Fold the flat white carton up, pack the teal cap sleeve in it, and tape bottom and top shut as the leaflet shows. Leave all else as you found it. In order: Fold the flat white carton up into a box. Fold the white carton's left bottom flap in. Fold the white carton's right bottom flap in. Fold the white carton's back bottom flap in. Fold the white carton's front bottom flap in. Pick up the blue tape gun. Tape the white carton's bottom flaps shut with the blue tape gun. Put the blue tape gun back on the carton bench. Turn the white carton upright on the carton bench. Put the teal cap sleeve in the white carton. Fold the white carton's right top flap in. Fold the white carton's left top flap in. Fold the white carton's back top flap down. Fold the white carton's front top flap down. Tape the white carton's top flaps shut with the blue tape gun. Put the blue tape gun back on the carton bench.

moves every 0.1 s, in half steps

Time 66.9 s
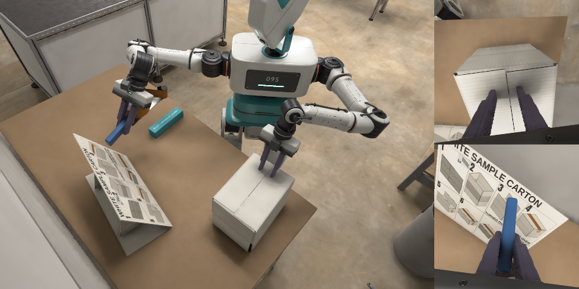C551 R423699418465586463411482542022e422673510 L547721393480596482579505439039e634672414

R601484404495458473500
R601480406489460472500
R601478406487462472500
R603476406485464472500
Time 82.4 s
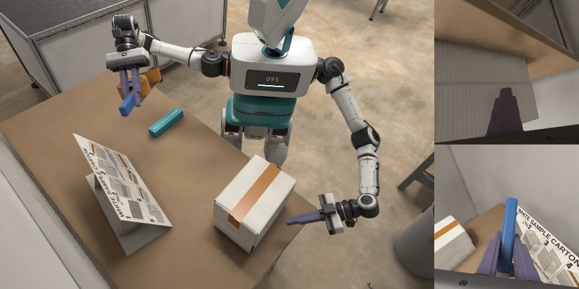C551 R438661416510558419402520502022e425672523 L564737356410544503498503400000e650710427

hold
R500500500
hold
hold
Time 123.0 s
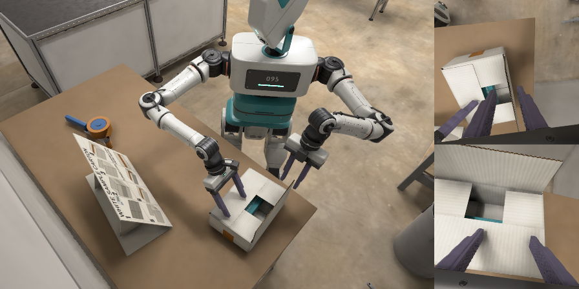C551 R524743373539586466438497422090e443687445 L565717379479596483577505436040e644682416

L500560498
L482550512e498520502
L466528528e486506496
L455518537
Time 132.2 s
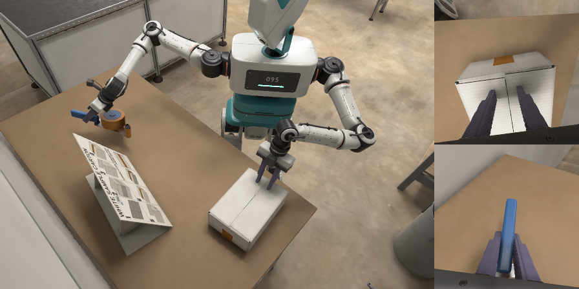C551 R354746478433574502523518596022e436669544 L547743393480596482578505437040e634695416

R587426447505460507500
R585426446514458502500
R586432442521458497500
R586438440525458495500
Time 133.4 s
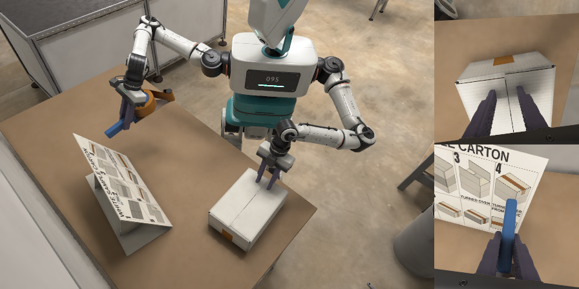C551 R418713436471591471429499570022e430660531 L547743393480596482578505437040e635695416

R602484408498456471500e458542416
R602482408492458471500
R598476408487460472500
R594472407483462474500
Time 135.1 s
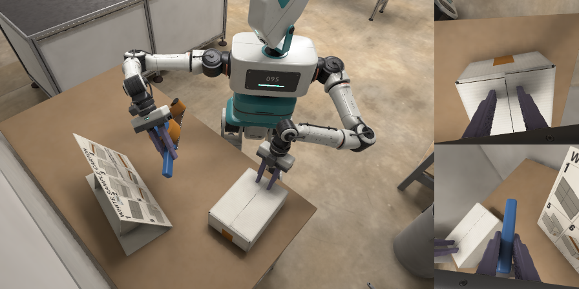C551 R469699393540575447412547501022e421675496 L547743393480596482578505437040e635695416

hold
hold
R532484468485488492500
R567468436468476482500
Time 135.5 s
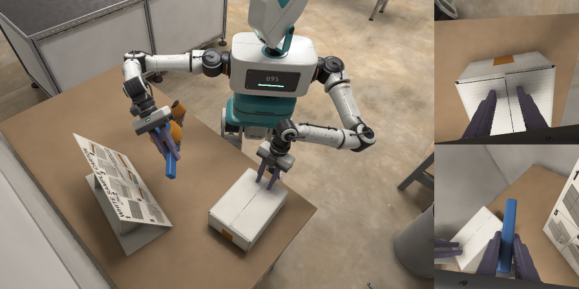C551 R472698390543571445413549495022e421676495 L547743393480596482578505437040e635695416

R580464425464474479500
R578464427462474479500
R573464433458476481500
R564466438456480480500
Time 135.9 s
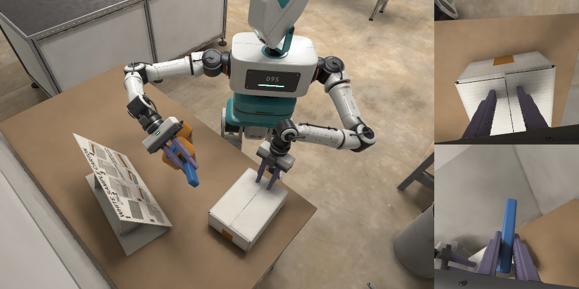C551 R490689374567540437428555459022e423683485 L547743393480596483578505437040e635695416

R555470447456482482500
R548472452454484482500
R544474453454486482500
R540478455454488484500e536576452
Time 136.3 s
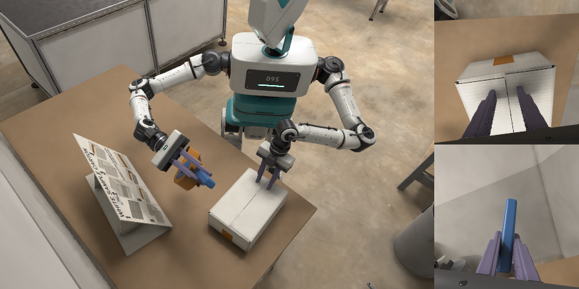C551 R500684365577511437440547435022e427695475 L547743393480596482578505437040e635695416

R534484456454492484500e548586452
R526494457452498482500e565596452
R520506456452502482500e581600452
R512518453454506482500e597594450
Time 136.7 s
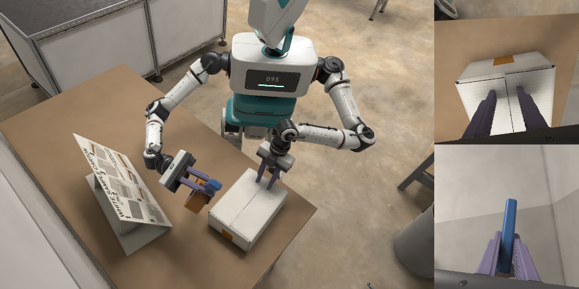C551 R506684354577473443448524418022e442716464 L547743393480596482578505437040e635695416

R503534444456512482500e610578445
R496548437458518483500e613554438
R498552437464520483500e605526435
R507568442471520492500e593502435
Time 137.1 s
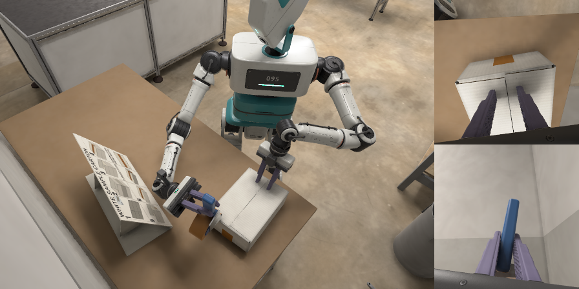C551 R505689341564446445441511420025e465728451 L547743393480596482578505437040e634695416

R526578455476518499500e577494445
R546572472484512502500
R545554494
R533544510
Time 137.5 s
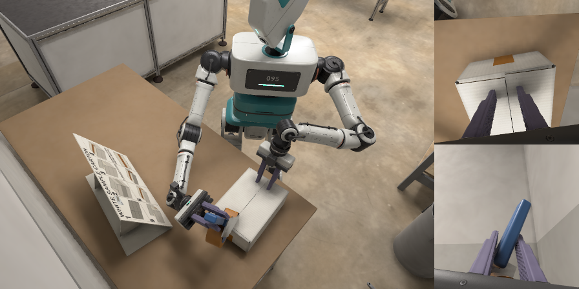C551 R512694335557441443437512424033e477728445 L547743393479596482578505437040e635695416

R524536517
R520536517
R514534514484502514500
R512534514
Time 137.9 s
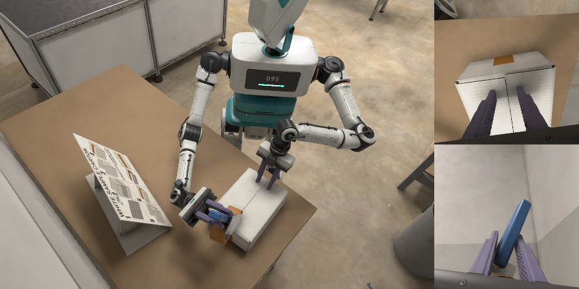C551 R515694337557441443436512424033e478731448 L547743393479596482578505437040e635695416

hold
hold
hold
R511536511
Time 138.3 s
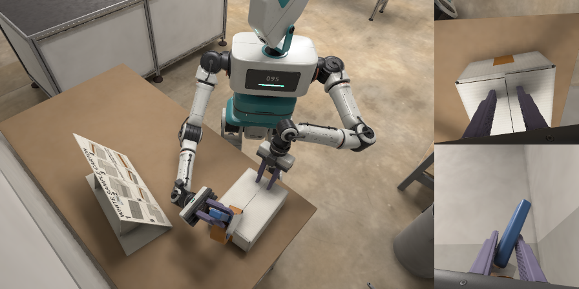C551 R515694337556440443436512424033e478732448 L547743393479596482578505437040e635695416

R514536516
hold
R509536507
hold
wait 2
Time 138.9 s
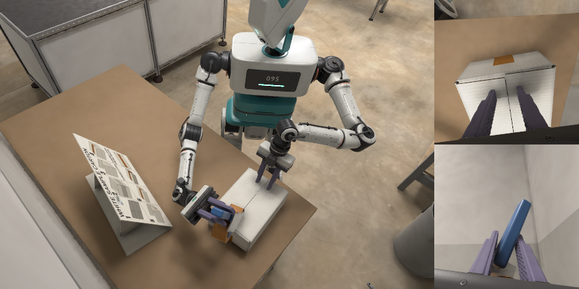C551 R516694339556440443436512424033e478733450 L547743393479596482578505437040e635695416

R511536509
R514538514
R513538512
hold
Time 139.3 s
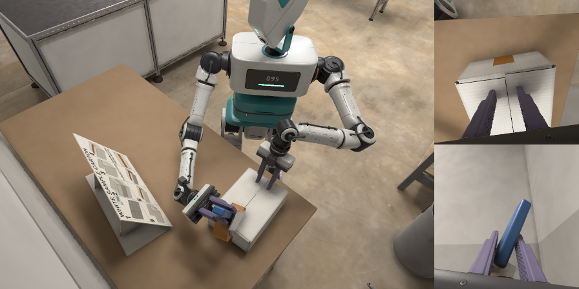C551 R517694340556440443436512424033e478734451 L547743393479596482578505437040e635695416

hold
R511538509
R512536514
hold
R507536507
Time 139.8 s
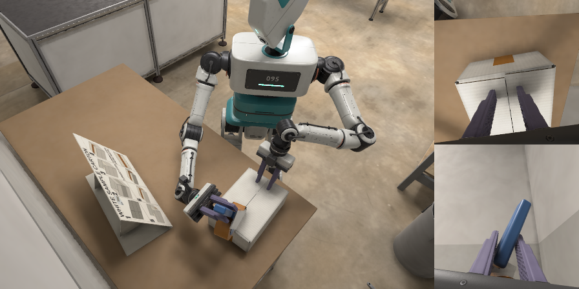C551 R518694341556440443436512424033e478735452 L547743393479596482578505437040e635695416

hold
hold
R511538509
R514538514
R513538512
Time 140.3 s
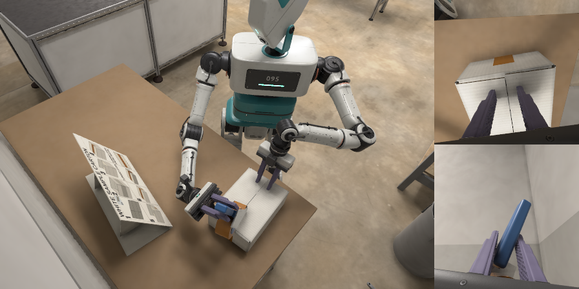C551 R519694342556440443436512424033e478736453 L547743393479596482578505437040e635695416

hold
hold
R511536509
R514536514
hold
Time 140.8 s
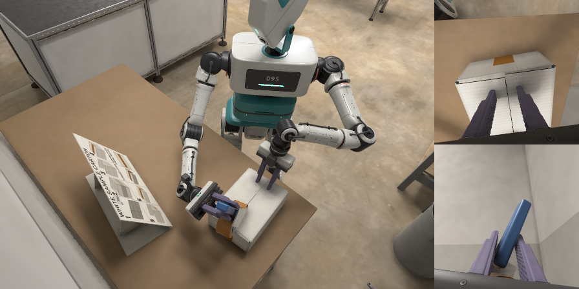C551 R520694343556440443436512424033e478737454 L547743393479596482578505437040e635695416

hold
hold
R504524502
R502510500
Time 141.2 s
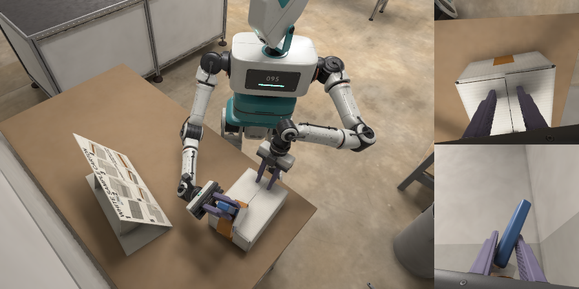C551 R520694343557441443436512424033e478737455 L547743393479596482578505437040e635695416

R501494504
R505480507 L500516500502500498500
R507470507
R505468507
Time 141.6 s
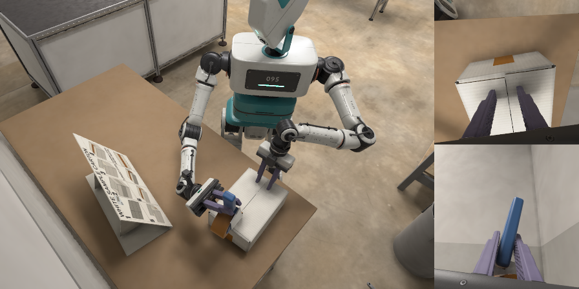C551 R521688344558440445435507424024e477736454 L547743393480596482578505437040e634695416

R502468502495500505500
R497468494
R490462487496500503500
R484470480
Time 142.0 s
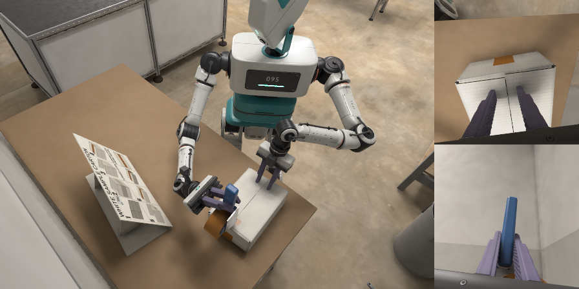C551 R519682342560441446435504424022e475733452 L547743393480596483578505437040e634695416

R481480475
R481488473498500500500
R488494482
hold
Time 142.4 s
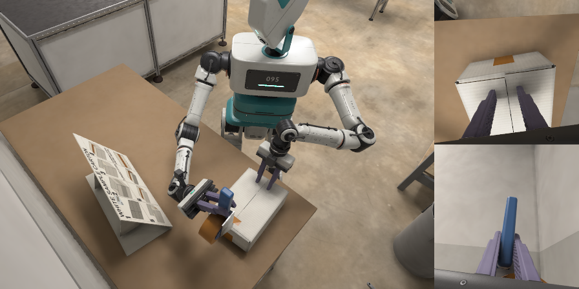C551 R516679338560440447435503424022e475729446 L547743393480596483578505437040e634695416

hold
R500500500
R502500502498500500500
R521504523488500500500
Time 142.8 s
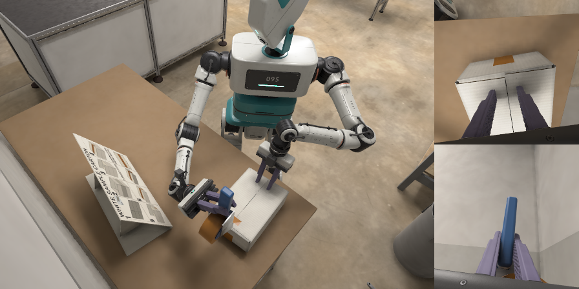C551 R517679339560439448435501424022e475729447 L547743393480596483578505437040e634695416

R540508547478500501500
R547514556475500507500
R547516558476498513500
R544518554480498516500
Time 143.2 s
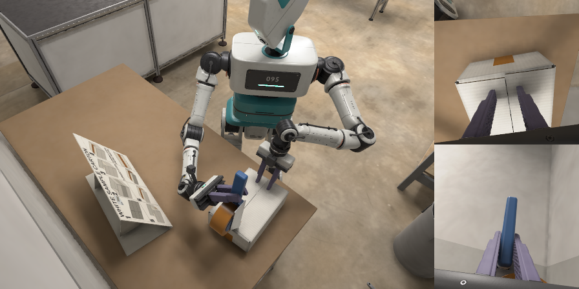C551 R527683351564435459436484425022e479735451 L547743393480596483578505437040e634695416

R539520545482498516500
R528518534486500512500
R516514520491500509500
R509510509
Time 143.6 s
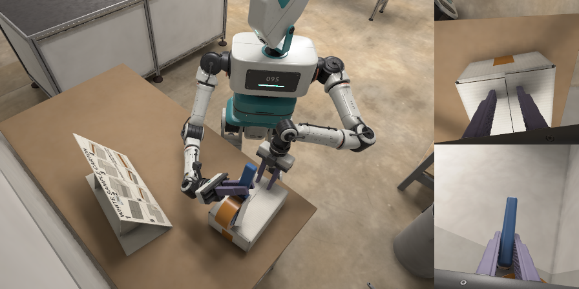C551 R532687358569437465437473427022e479738455 L547743393480596483578505437040e634695416

R502508500498500502500
R500508498
hold
hold
R511512509496500503500 L502502498
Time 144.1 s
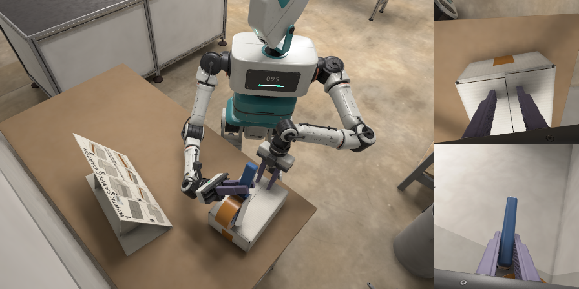C551 R532687359569437465437472427022e479737455 L547743393480596482578505437040e634695416

R523514523491500507500 L502488496500504500500
R528516532491498509500 L503478478497524508500
R530518534491498509500 L504476456494546517500
R530518532491500509500 L504486440491562523500
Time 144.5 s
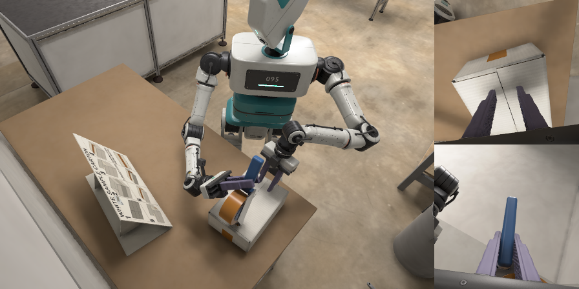C551 R538688365573439471440461431022e479739457 L548739389471595485565508424040e640695417

R526518530493500509500 L503494432489574525500
R521516525495500505500 L503498432489576527500
R518514518498498504500 L502500434489572527500
R514514514500498502500 L503508444489558523500
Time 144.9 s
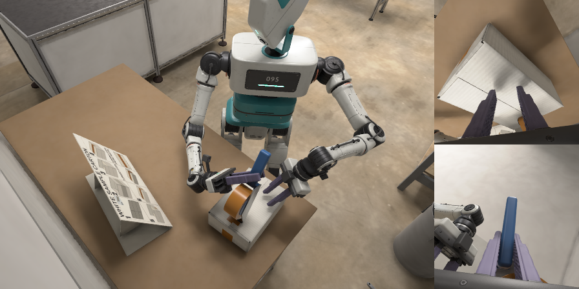C551 R543690371577441475442452434022e479741460 L549738377449586501513509401040e645698420

R511512511502500502500 L503520458490544515500
R511512511502500502500 L503528476493526509500
R511512511502500500500 L501530492498510504500
R516512516500500500500 L500522498
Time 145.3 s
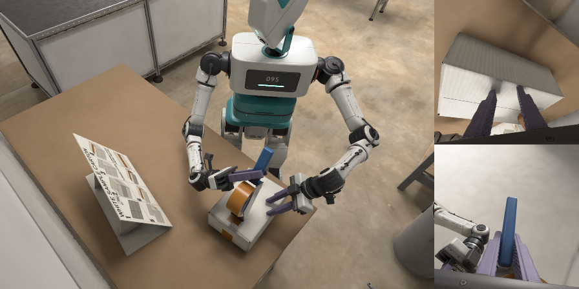C551 R544691373578442477443449435022e479742461 L550741371443581509491505401039e642700420

R520514521500500502500
R530516532498500504500
R545518546495500505500
R555522561493498507500e499520542
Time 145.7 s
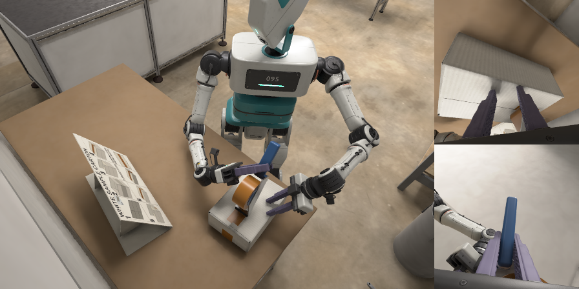C551 R552692382581445480445443439022e480744466 L550741371442581509490505401039e642701420

R562526570491498511500
R563528575491498511500
R563528575491500509500
R563528573493500509500
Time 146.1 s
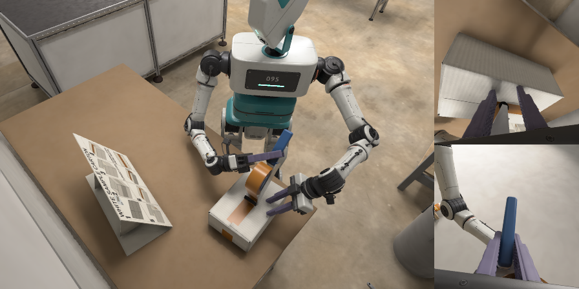C551 R565697399586451486452431446022e480748475 L550741371442581509490505401039e642701420

R561528572493498509500 L500522498
R559528572493498509500
R560530570493500509500
R558530568493500509500
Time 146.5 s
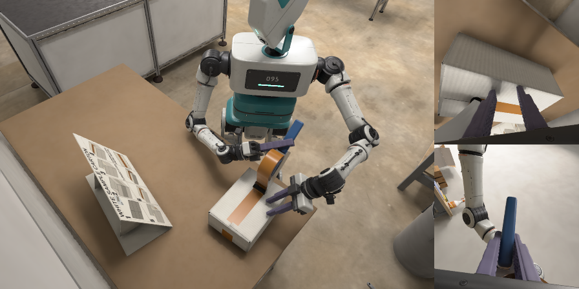C551 R578702415590458491458421454022e481750484 L550741371442581509490505401039e642701420

R554528563493498507500
R548524554495498505500
R541520543498498504500
R532514534500500502500
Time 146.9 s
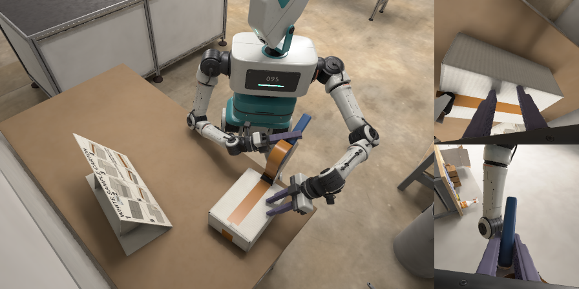C551 R589707427593463495464415461022e482751489 L550741371442581509490505401039e642701420

R523510525502500500500
R512510516
R504514502
R495514493
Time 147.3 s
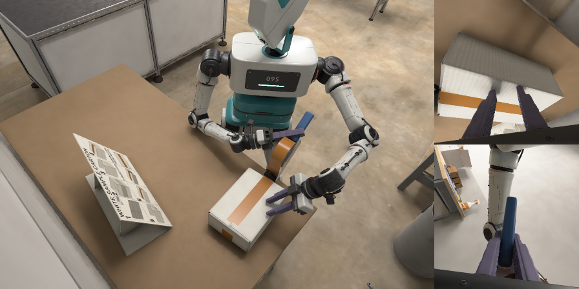C551 R592709432593463494464416460022e483752493 L550741371442581509490505401039e642701420

R490516487
R488518484
R492518487
R495514489
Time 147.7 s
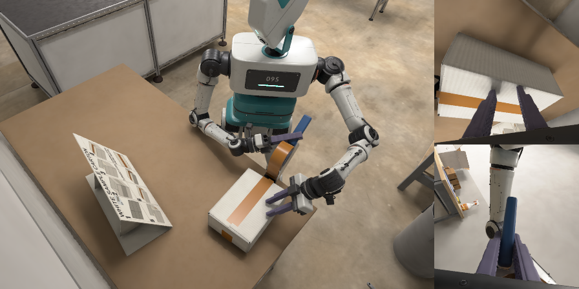C551 R591713431592462494463418457022e484752494 L550741371442581509491504401039e642701420

R495510489
R495506491491502507500
hold
hold
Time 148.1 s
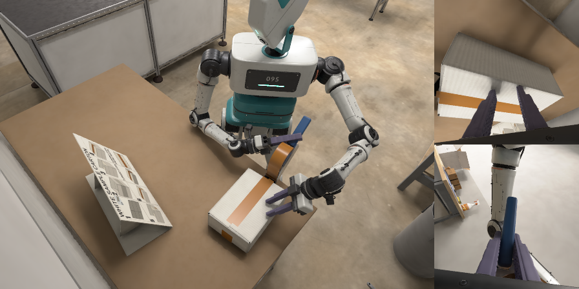C551 R591714431592462494463418457022e484752495 L549741371442581509491504401039e642701420

R497510492
R499520492
R499524492
R495520491494502503500
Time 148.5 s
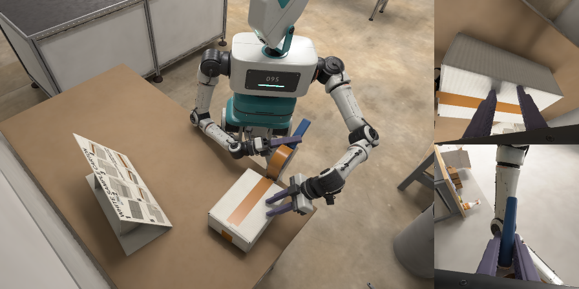C551 R591718431592462494463417457022e485753496 L549741371442581509491504401039e642701420

R486500480502502498500
R478478469509502491500
R472468464511502489500
R472468464514502488500
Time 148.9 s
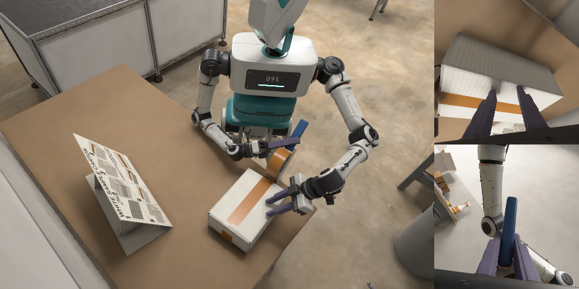C551 R587713426588454489456427447022e487753496 L549741371442581509491504401039e642701420

R474470464513504490500
R476472469511502491500
R474476468511502489500
R476478469509504491500
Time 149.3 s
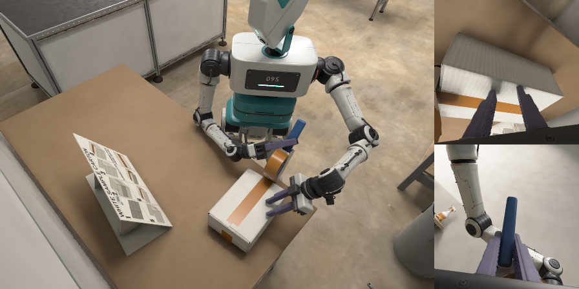C551 R583708420583446482448441438022e489753497 L549741371442581509491504401039e642701420

R486486482505504495500
R499490496
R511490511498502502500
R518488520498500502500
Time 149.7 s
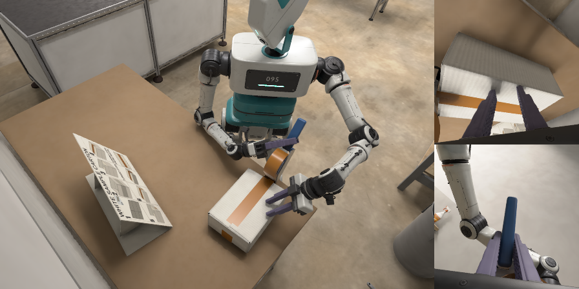C551 R583706421581445480446443438022e490753498 L549741371442581509491504401039e642701420

R514492514
hold
hold
R500500500498500502500
R500494500
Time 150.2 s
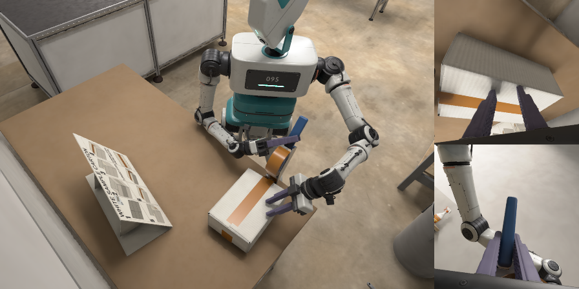C551 R584705422581445480446443438022e490753499 L549741371442581509491504401039e642701420

R500464500500500500500
R500434500502500498500
R491422493502500498500
R476424481502500496500
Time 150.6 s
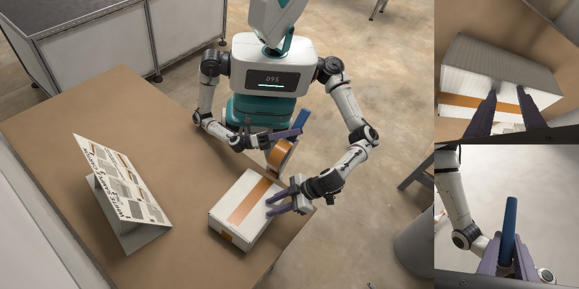C551 R584693422581445479446445437022e488753495 L549741371442581509491504401039e642701420

R457436458502500496500
R442448436505500495500
R431462421509500493500
R424472414511500491500e479486455
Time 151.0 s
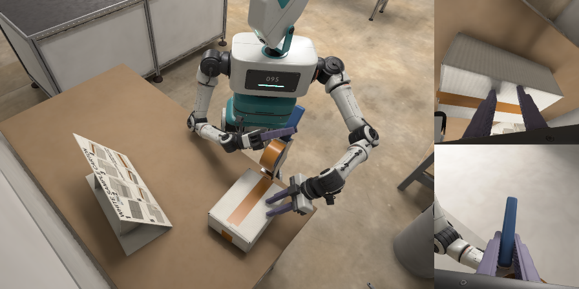C551 R572681410579443477444450434022e482750483 L549741371442581509491504401039e642701420

R419482407511502489500e485486458
R420486403511502489500e489486456
R420488399511502489500e490482450
R418488397511502489500
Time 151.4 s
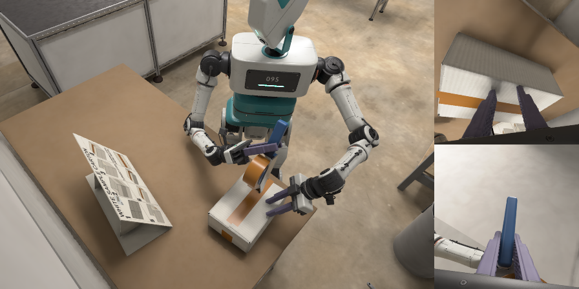C551 R554678389574439471440461430022e479747472 L549741371442581509491504401039e642701420

R418492401513502490500
R422496403516502488500
R422498403516502488500
R422498401516500488500
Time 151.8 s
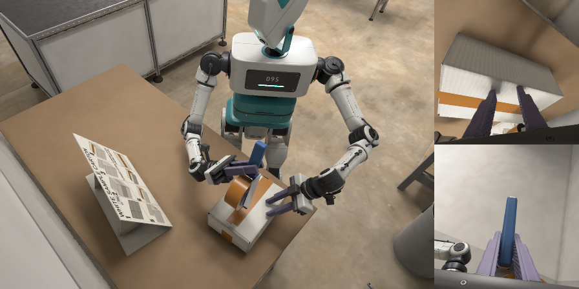C551 R537676368568436464437475426022e478741461 L549741371442581509491504401039e642701420

R424500402516500488500
R426504404516502488500
R429510410516502488500
R432518417516502488500
